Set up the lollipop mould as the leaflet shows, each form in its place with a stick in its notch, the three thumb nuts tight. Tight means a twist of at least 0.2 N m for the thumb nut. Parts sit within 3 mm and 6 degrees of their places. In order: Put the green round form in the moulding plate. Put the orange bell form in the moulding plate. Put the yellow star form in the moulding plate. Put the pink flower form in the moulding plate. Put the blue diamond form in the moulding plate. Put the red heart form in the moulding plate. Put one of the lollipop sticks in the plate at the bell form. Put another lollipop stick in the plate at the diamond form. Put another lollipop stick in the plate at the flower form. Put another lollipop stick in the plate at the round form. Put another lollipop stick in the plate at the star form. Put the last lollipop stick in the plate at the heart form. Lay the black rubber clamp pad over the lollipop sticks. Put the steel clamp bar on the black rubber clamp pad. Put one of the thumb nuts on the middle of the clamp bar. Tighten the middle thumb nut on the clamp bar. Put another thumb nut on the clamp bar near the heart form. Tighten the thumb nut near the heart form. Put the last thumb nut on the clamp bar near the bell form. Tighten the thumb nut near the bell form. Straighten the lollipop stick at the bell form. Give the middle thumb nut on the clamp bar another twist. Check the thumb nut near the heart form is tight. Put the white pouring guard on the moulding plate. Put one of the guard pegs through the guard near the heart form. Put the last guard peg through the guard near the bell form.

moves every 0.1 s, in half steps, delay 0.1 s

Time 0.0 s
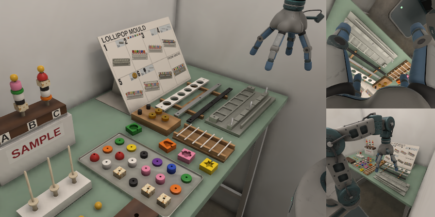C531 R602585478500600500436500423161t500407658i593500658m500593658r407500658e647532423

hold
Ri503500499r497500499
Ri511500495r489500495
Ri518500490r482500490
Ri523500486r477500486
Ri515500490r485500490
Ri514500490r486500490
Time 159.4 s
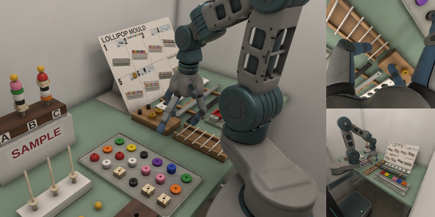C531 R522625444499600500420500560059t500461657i624500638m500539658r376500638e557519396

R511500512500504500500 B498500512
R512500513500504500500 B498500513
R514500512500506500500 B498500514
R514500512500506500500 B498500515
R515500513500506500500 B498500515
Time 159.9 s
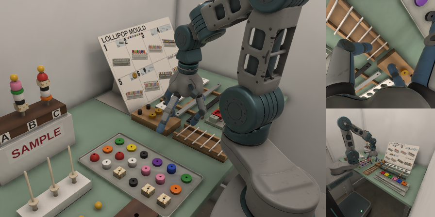C531 R522625444499600500420500559059t500461657i624500638m500539658r376500638e557519396

R516500515500506500500 B498500515
R516500515501506499500 B498500516
R516500515501506499500 B497500517
R516500515500506500500 B497500518
R519498518500508500500 B497500518
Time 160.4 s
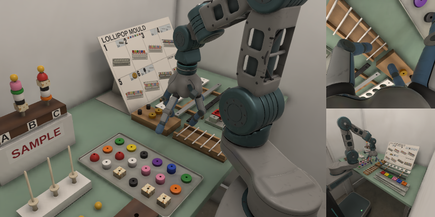C531 R521625443500600500419500559059t500461657i624500638m500539658r376500638e556519395

R519500518500508500500 B497500518
R519500518500508500500 B497500519
R520500519500508500500 B497500519
R520500519500508500500 B497500520
R520500519500506500500 B497500520
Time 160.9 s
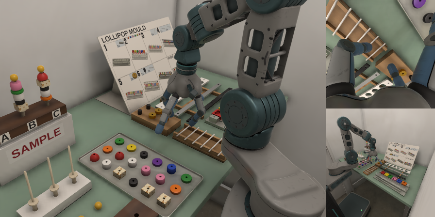C531 R521625443499600500419500559059t500461657i624500638m500539658r376500638e555519395

R520500519500506500500 B497500521
R523500519501508499500 B497500521
R523500519501510499500 B497500522
R522500521500510500500 B497500522
R523500522500510500500 B497500522
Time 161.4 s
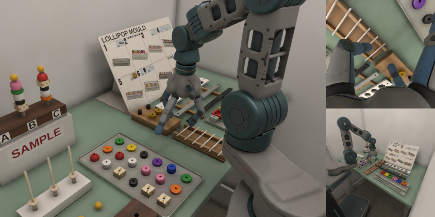C531 R520625443500600500418500558059t500461657i624500638m500539658r376500638e554519394

R524500524500508500500 B497500522
R525500521500508500500 B496500523
R525500521500510500500 B496500523
R524498524500510500500 B496500524
R524500524500510500500 B497500524
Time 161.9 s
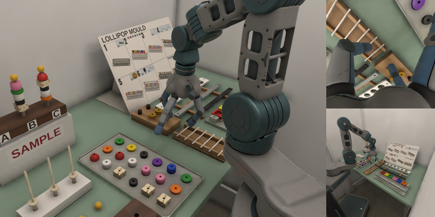C531 R520625442499600500418500558059t500461657i624500638m500539658r376500638e553519393

R524500524501510499500 B497500524
R524500524501510499500 B496500524
R527500524500510500500 B496500524
R529500525500510500500 B496500524
R526500525500510500500 B496500524
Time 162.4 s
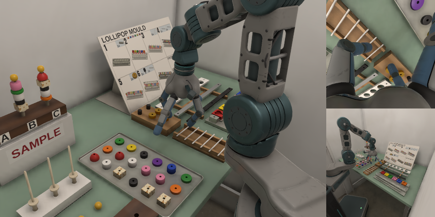C531 R520625442500600500418500558059t500461657i624500638m500539658r376500638e552519393

R526500522500510500500 B497500525
R527500524500510500500 B497500525
R526500525501510499500 B496500525
R529500525500510500500 B496500524
R527498524500510500500 B496500524
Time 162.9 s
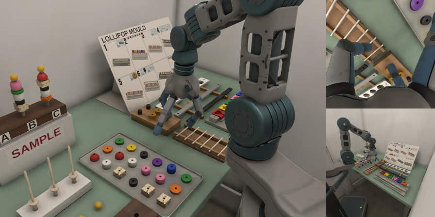C531 R519625442500600500418500557059t500461657i624500638m500539658r376500638e552520392

R526500525500510500500 B496500524
R526500525500510500500 B496500525
R527500524500510500500 B497500525
R527500524501510499500 B497500525
R526500525501510499500 B496500524
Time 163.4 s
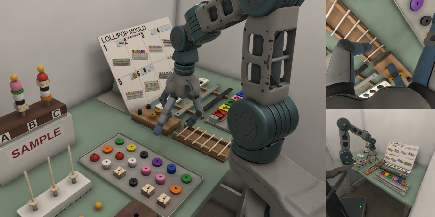C531 R519625442500600499418500557059t500461657i624500638m500539658r376500638e552520392

R527500527501510501500 B496500524
R529500525501510501500 B496500524
R526500522500510500500 B496500524
R526498522500510500500 B497500523
R526500525500510500500e515502516 B497500523
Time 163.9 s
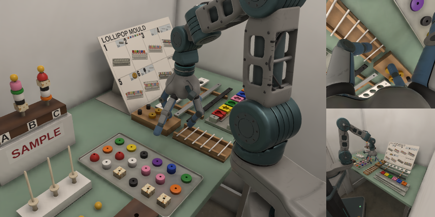C531 R519625442499600500418500557059t500461657i624500638m500539658r376500638e552520391

R526500525500510500500 B496500523
R527500524500510500500 B496500523
R526500522500510500500 B497500522
R523500522501510499500 B497500522
R524500524501510499500 B497500522
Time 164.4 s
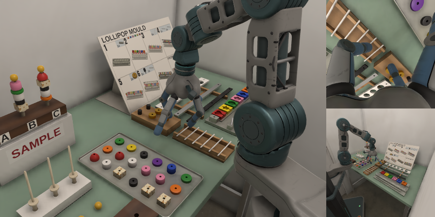C531 R519625442499600500418500558059t500461657i624500638m500539658r376500638e553521391

R525500521500508500500 B497500521
R525500521500508500500 B496500520
R523500522500508500500 B496500520
R523498522500510500500 B497500521
R522500521500508500500 B498500520
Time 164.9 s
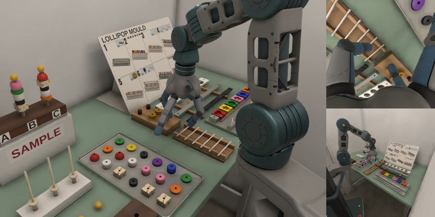C531 R520625442499600500418500557059t500461657i624500638m500539658r376500638e553521391

R523500519500508500500 B497500519
R523500519500508500500 B497500518
R523500519500508500500 B497500518
R519500518501508499500 B497500518
R519500518501508499500 B498500517
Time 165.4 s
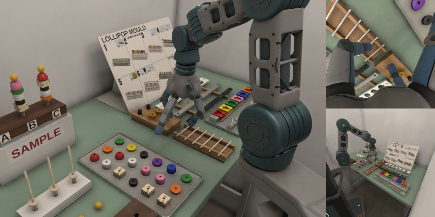C531 R520625442499600500418500558059t500461657i624500638m500539658r376500638e553521391

R519500518500508500500 B498500516
R519500518500508500500 B497500516
R519500518500506500500 B497500515
R519498515500506500500 B498500515
R516500515500506500500 B498500514
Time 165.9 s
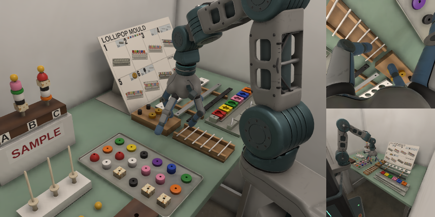C531 R521625443500600500419500558059t500461657i624500638m500539658r376500638e553522391

R516500515500506500500 B498500513
R516500515500506500500 B498500512
R515500513500506500500 B498500512
R514500512500506500500 B498500512
R514500512 B499500511
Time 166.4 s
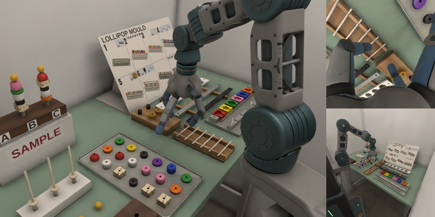C531 R521625443500600500419500559059t500461657i624500638m500539658r376500638e554522391

R514500512500504500500 B499500510
R511500512500506500500 B499500509
R512500510 B498500508
R511498509501504499500 B498500508
R511498509 B499500507
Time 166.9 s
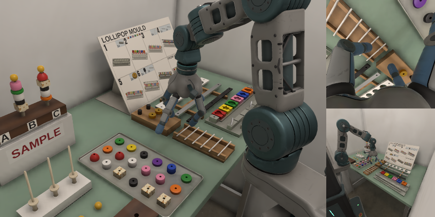C531 R522625443500600499419500559059t500461657i624500638m500539658r376500638e554522391

R508500509500504500500 B499500506
R508500509 B499500505
R508500506500502500500 B500500505
R507500505500502500500 B500500505
R504500504 B499500504
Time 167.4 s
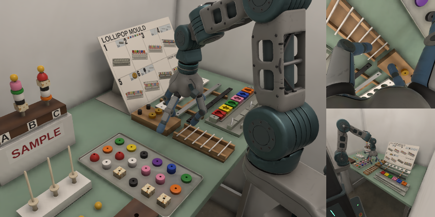C531 R522625444500600500419500559059t500461657i624500638m500539658r376500638e554522392

R505500506500502500500
R507500505 B500500501
R504500502500502500500
R507500505500504500500
R508500506 B499500500
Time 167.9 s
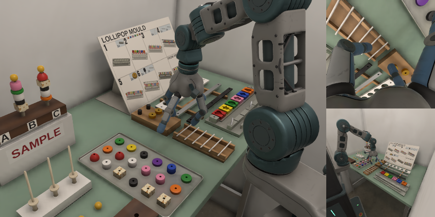C531 R523625444500600500420500560059t500461657i624500638m500539658r376500638e555522392

R504500502 B498500500
R496500496 B496500500
R490500492 B495500500
R489500494 B494500500
R488500492 B493500500
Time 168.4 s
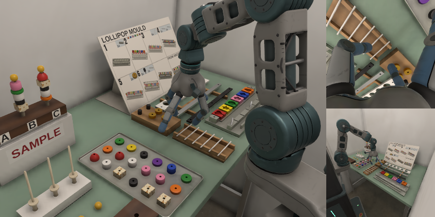C531 R524625445500600500421500561059t500461657i624500638m500539658r376500638e556522393

R486498491 B492500500
R485498489 B491500500
R481500488 B490500500
R481500488 B489500500
R479500486 B489500500
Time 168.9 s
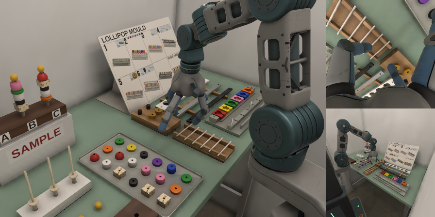C531 R524625445500600500421500561059t500461657i624500638m500539658r376500638e558522394

R478500485 B488500500
R477500483 B486500500
R477500483 B486500500
R474500483 B486500500
R470500482 B485500500
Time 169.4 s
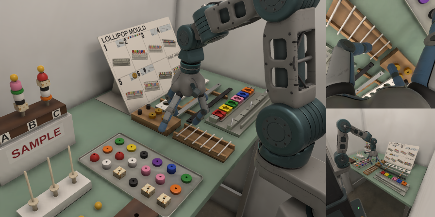C531 R524625445500600500421500561059t500461657i624500638m500539658r376500638e561523396

R473500482 B484500500
R474500483 B484500500
R473500482 B484500500
R471500480 B483500500
R471498480 B483500500
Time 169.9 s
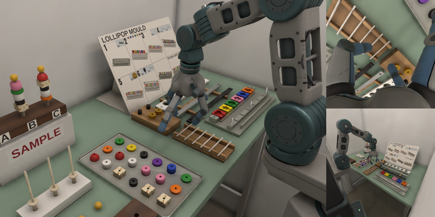C531 R524625445500600500421500561059t500461657i624500638m500539658r376500638e565523399

R471498480 B484500500
R468500480 B484500500
R470500482 B484500500
R474500483 B484500500
R474500483 B485500500
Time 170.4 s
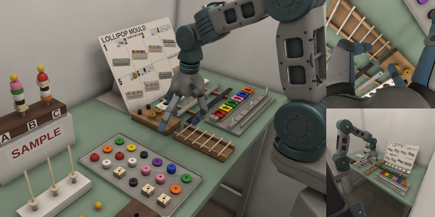C531 R524625445500600500421500561059t500461657i624500638m500539658r376500638e569524402

R474500483 B485500500
R474500483 B486500500
R477500483 B486500500
R477500483 B487500500
R479500486 B488500500
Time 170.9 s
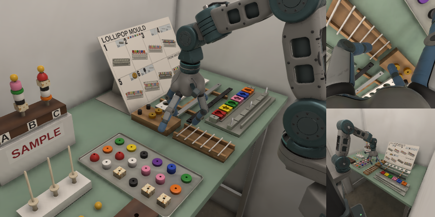C531 R524625445500600500421500561059t500461657i624500638m500539658r376500638e571524404

R481500488 B489500500
R481500488 B489500500
R484500488 B490500500
R485500489 B492500500
R486500491 B493500500
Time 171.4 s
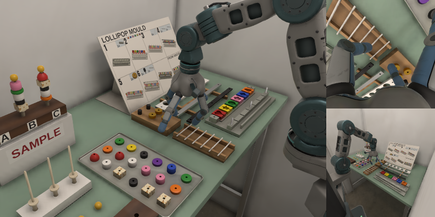C531 R524625445500600500421500561059t500461657i624500638m500539658r376500638e574525407

R488500492 B494500500
R493500495 B495500500
R493500495 B496500500
B497500500
R497498497
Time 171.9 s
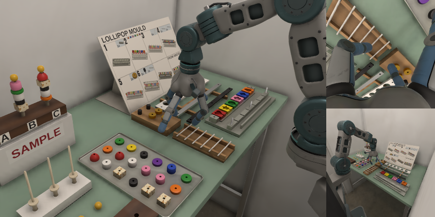C531 R524625445500600500421500561059t500461657i624500638m500539658r376500638e575525408

hold
hold
R501500501 B500500499
B500500498
R501500499 B500500496
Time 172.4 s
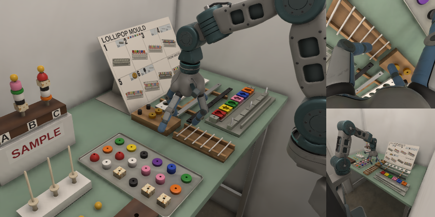C531 R524625445500600500421500561059t500461657i624500638m500539658r376500638e575525408

R499500496 B500500495
R499500496500498500500 B500500495
R496500493 B500500495
R495500491500498500500 B500500494
R495500491 B500500493
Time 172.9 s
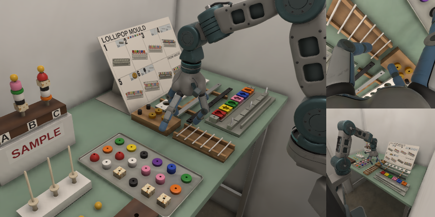C531 R524625446500600500421500562059t500461657i624500638m500539658r376500638e575525408

R495500491500498500500 B500500492
R495500488500496500500 B500500491
R492500485e503498500 B500500491
R491500484500496500500 B500500491
R491500484500496500500 B500500490
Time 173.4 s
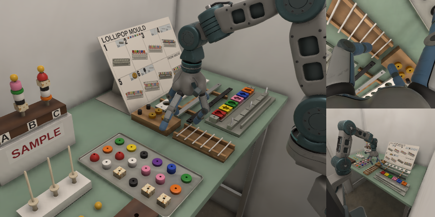C531 R525625447500600500422500562059t500461657i624500638m500539658r376500638e576525410

R489500483500496500500 B500500489
R489500483500496500500 B500500488
R491500481500496500500 B500500487
R490500480500496500500 B500500487
R487498477500494500500 B500500487
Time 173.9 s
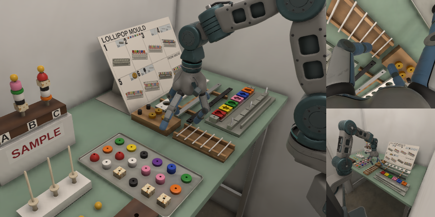C531 R525625448500600500422500563059t500461657i624500638m500539658r376500638e576525411

R486500475500494500500 B500500486
R486500475500494500500 B500500485
R487500477500494500500 B500500484
R486500475500494500500 B500500484
R484500471500494500500 B500500483
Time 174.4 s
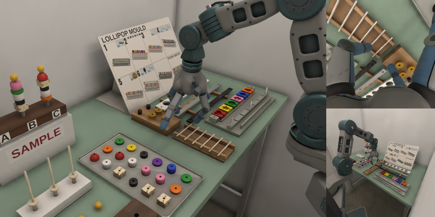C531 R526625448500600500422500563059t500461657i624500638m500539658r376500638e577525411

R483500469500494500500 B500500483
R483500472499492501500 B500500482
R482500471499492501500 B500500482
R482500468500492500500 B500500481
R480498467500492500500 B500500481
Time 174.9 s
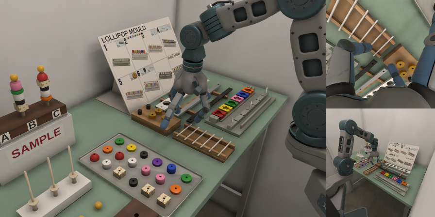C531 R526625449500600500423500563059t500461657i624500638m500539658r376500638e577524413

R480498467500492500500 B500500481
R480500467500492500500 B500500480
R480500467500492500500 B500500479
R480500464500492500500 B500500479
R480500464500492500500 B500500479
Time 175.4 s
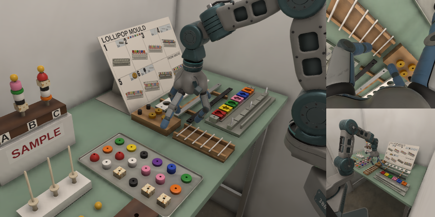C531 R526625449500600500423500563059t500461657i624500638m500539658r376500638e578524414

R479500462500492500500 B500500478
R478500464500490500500 B500500478
R476500462500490500500 B500500478
R476500459500490500500 B500500477
R478500461500492500500 B500500477
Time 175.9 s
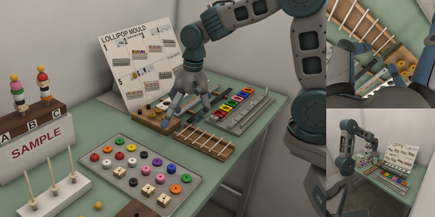C531 R526625449500600500423500564059t500461657i624500638m500539658r376500638e578524415

R478500461499492501500 B500500477
R476500459499490501500 B500500476
R476500459500490500500 B500500476
R475500458500490500500 B500500476
R475500458500490500500 B500500476
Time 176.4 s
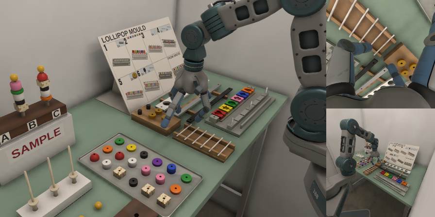C531 R527625450500600500423500564059t500461657i624500638m500539658r376500638e579523416

R477500456500490500500 B500500476
R477500456500490500500 B500500476
R474498456500490500500 B500500476
R475498458500490500500 B500500475
R475500458500488500500 B500500475
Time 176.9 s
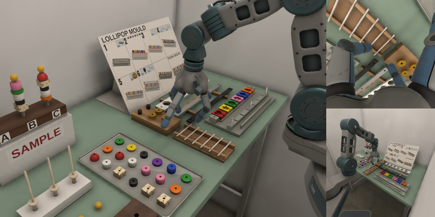C531 R526625450500600500423499564059t500461657i624500638m500539658r376500638e580523417

R475500458499488499500 B500500475
R474500456497490500500 B500500476
R474500456499490501500 B500500476
R475500455500490500500 B500500475
R475500455500490500500 B500500475
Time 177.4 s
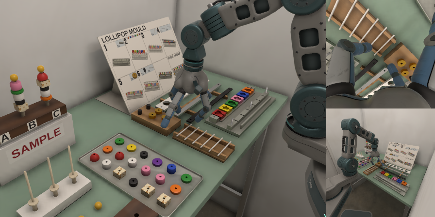C531 R527625450500600500423500564059t500461657i624500638m500539658r376500638e580523419

R475500458500490500500 B500500476
R475500458500490500500 B500500476
R474500456500490500500 B500500476
R474500456500490500500 B500500476
R475500458500490500500 B500500476
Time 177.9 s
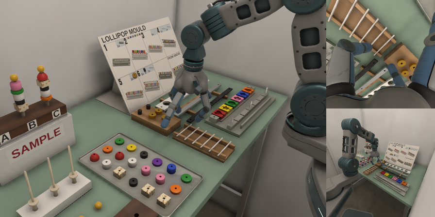C531 R526625449500600500423500564059t500461657i624500638m500539658r376500638e581523420

R477500456500490500500 B500500476
R477500456500490500500 B500500477
R475500458499490501500 B500500477
R476500459499490501500 B500500477
R478500461500490500500 B500500477
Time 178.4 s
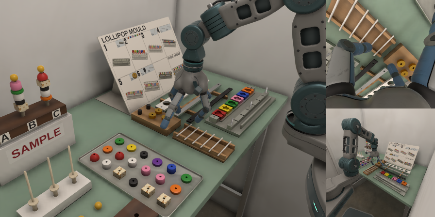C531 R526625449500600500423500564059t500461657i624500638m500539658r376500638e582523421

R476500459500490500500 B500500478
R475500458500490500500 B500500478
R475500461500490500500 B500500479
R478500464500490500500 B500500479
R479500462500490500500 B500500479
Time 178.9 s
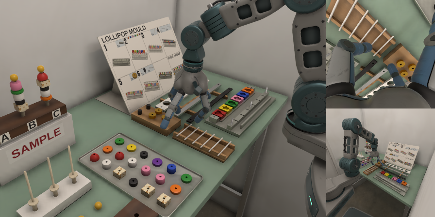C531 R526625449500600500423500563059t500461657i624500638m500539658r376500638e582523422

R479500462500492500500 B500500479
R479498462500492500500 B500500480
R478498464499492501500e493502493 B500500481
R479500465499490501500 B500500481
R483500467500492500500 B500500481
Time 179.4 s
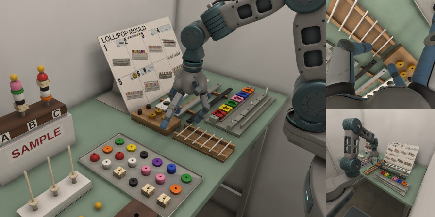C531 R526625448500600500423500563059t500461657i624500638m500539658r376500638e583523424

R482500465500492500500 B500500482
R480500467500492500500 B500500483
R480500467500492500500 B500500483
R482500468500492500500 B500500484
R483500469500492500500 B500500485
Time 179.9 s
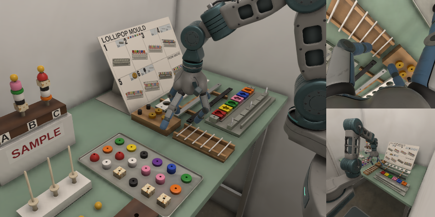C531 R526625448500600500422500563059t500461657i624500638m500539658r376500638e583523424

R483500472500494500500 B500500485
R484500474500494500500 B500500485
R484500474500494500500 B500500486
R484500474499494501500 B500500487
R486500475499494501500 B500500487
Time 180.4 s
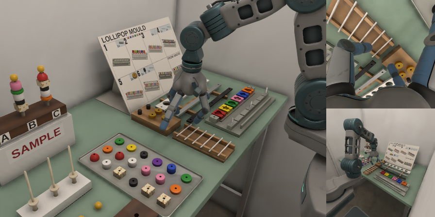C531 R525625447500600500422500562059t500461657i624500638m500539658r376500638e583523425

R487500477500494500500 B500500488
R487500477500494500500 B500500489
R487500477500494500500 B500500489
R490500480500496500500 B500500490
R491500481500496500500 B500500491
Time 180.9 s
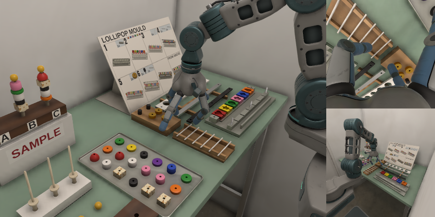C531 R525625446499600500421500562059t500461657i624500638m500539658r376500638e583523425

R491500481500496500500 B500500492
R491498484500496500500 B500500492
R491498487500496500500 B500500493
R492500485500496500500 B500500493
R494500487 B500500494
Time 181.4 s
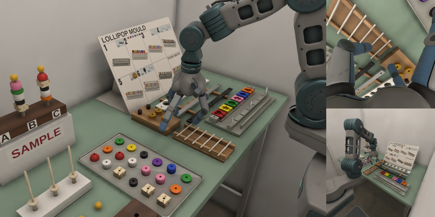C531 R524625446500600500421500561059t500461657i624500638m500539658r376500638e583523425

R495500488500498500500 B500500495
R493500490500498500500 B500500496
R493500490500498500500 B500500497
R496500493500498500500 B500500498
R497500494 B500500498
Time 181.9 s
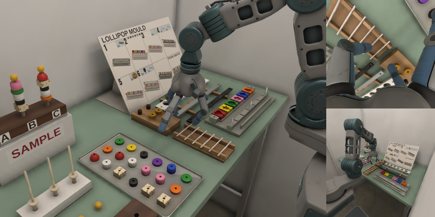C531 R524625445500600500421500561059t500461657i624500638m500539658r376500638e583523425

R499500496500498500500
R497500497
R497500497
hold
hold
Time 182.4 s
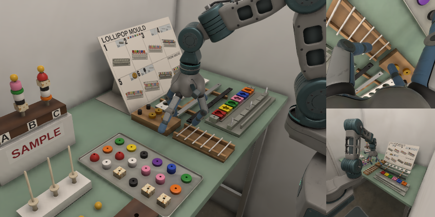C531 R523625444500600500420500560059t500461657i624500638m500539658r376500638e583524425

hold
R500510503496500496500t500508500m500491500
R498522504493500493500t500512500m500487500
R497530508492500488500t500512500m500487500
R498532507492500488500t500512500m500487500
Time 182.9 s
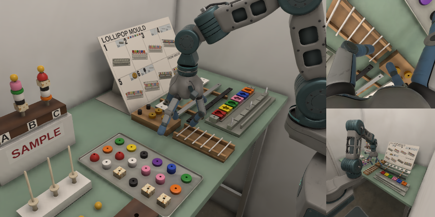C531 R523629445505600496420506560038t500472658i624500638m500528658r376500638e578526427

R500530506492500491500t500512500m500487500
R500528503493500493500t500503499m500496498
R500524503t500509496i498500502m500486494r502500502
R499522501499500499500t500503499i500500501m500496498r501500500
R501518501t500510496i498500502m500486494r502500502
